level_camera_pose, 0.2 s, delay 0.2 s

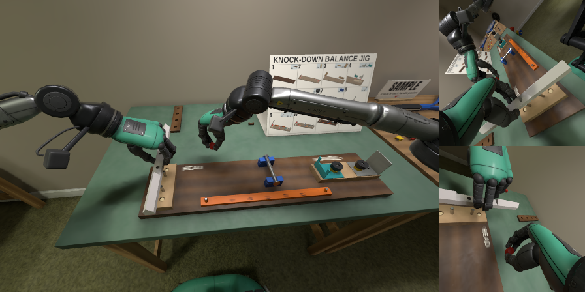R -17 335 334, 0 100 0, -78 0 63, 9, tips 15 34 124, 23 58 125, 6 59 125, -11 42 56, -22 42 51. L -158 329 270, 1 98 18, -100 3 -9, 17, tips 15 -31 124, 24 -63 125, 6 -63 125, -10 -43 56, -22 -42 51. Base. Head -5 38. Camera 439, 1 71 70, 100 -1 0
R496584333500600500422500563009t500500500i500500500m500500500r500500500l500500500 L460582317501598518400503491017t500500500i500500500m500500500r500500500l500500500 B500500500 E500500

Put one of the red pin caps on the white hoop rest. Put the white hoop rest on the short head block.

R496583328500600500417500556000t500510497i499494498m500497498l501499500 L462586310501598518401503490002t501487496i499508498m500507497r500501500
